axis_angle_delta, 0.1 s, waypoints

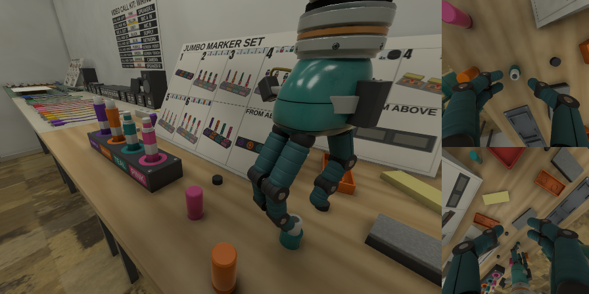R 504 -73 242, 0 0 -100, -76 -65 0, 39, tips 0 -29 145, 12 28 146, -12 28 146. L 354 93 64, 0 0 -100, 90 -44 0, 41, tips 0 30 145, 12 -28 146, -12 -28 147. Base. Head 40 25. Camera 174 59 206, 70 58 -42, 64 -77 0

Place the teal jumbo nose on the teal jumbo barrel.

right position: 0.0 0.0 0.0; rotation: -0.78 -0.62 0.02 0.9; gripper: 3.9; thumb: 0.0 0.0 0.0; index: 0.0 0.0 0.0; middle: 0.0 0.0 0.0
left position: 0.2 0.2 -2.7; gripper: 4.1; thumb: 0.0 -0.1 0.1; index: 0.0 0.0 0.0; middle: 0.0 0.0 0.0
base: 0.0 0.0 0.0
head: -0.1 0.0
